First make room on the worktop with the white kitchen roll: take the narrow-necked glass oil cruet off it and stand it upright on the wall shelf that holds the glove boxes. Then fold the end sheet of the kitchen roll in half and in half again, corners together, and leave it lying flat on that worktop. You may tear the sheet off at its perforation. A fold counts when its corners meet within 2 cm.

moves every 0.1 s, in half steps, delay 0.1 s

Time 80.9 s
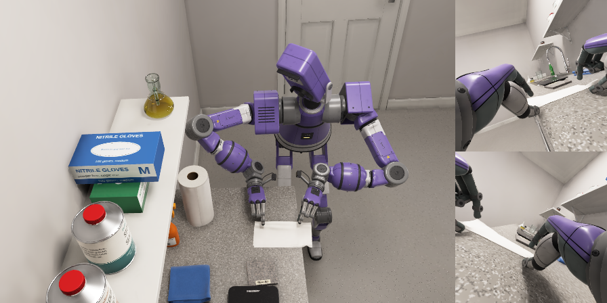C542 R507821505509572432497432427017t515523625i515567625m506544574r490540566e447756575 L543821505455564438505571570015t515474625i515433626m507456574r490460566e644811549

R505472496526492482500t500490500i500513500 L535476502494532500500t500511500i500488500e582448522
R507472489529492479500t501485500i500516500 L539474497494536500500i500489500e587442528
R509472488529492479500t500487500i500513500 L538474495492538501500t500507500e579448536
R510476486531490478500 L534480488489536500500e564460536
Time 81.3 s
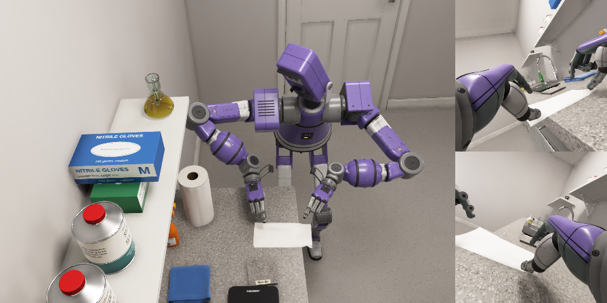C542 R508816504523581446493446416036t515512625i515582626m506544574r490540566e445748584 L550816506442561447520575563030t515484624i515422626m507456574r490460566e660801555

R512482481531490478500 L532488478485534499500e549478536
R518494472530490477500 L528496466478532497500
R521504469530490477500 L524506460475530496500
R520506474526492482500 L517510464477524495500
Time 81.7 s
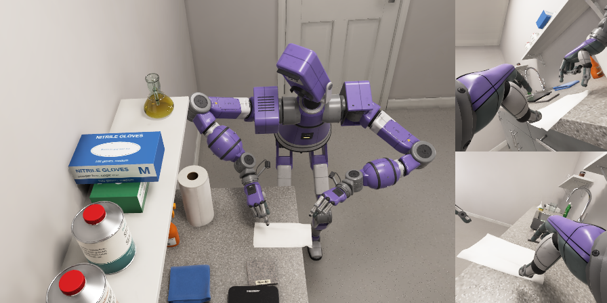C542 R512814501540585467492467406044t515506625i515587626m506544574r490540566e449741582 L556813501431556454535581546032t515486625i515421625m507456574r490460566e667801562

R517506477521494486500 L511512473482518496500
R514506480517496488500 L508512476484514497500
R515508478518494485500 L510520475483516495500e423628551
R520510472524492483500 L510530475480522497500e408610539
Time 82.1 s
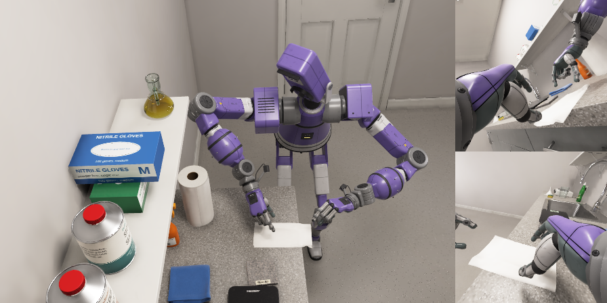C542 R516815496551584482494483402044t515506625i515587626m506544574r490540566e454738576 L558816495427553457543585530032t515486625i515421625m507456574r490460566e657823571

R520510472524492483500 L505536479477526500500
R517508477518494485500 L499542485475528502500
R510504488511498490500 L495534491479526501500
R504502494 L494524496485520501500
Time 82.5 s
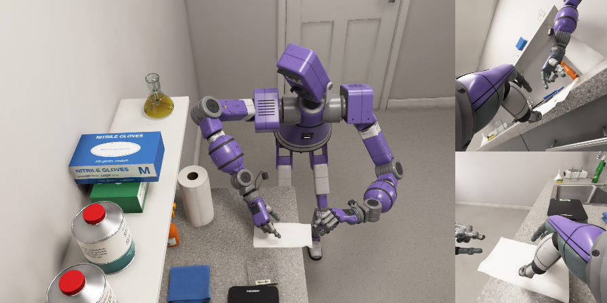C542 R521817492561580498498499400044t515506625i515587626m506544574r490540566e459737569 L558824492419546463547588507032t515486625i515421625m507456574r490460566e642834572

R501500497502500499500 L497514497492510501500
R500500500 L499506498497504499500
L500500500
hold
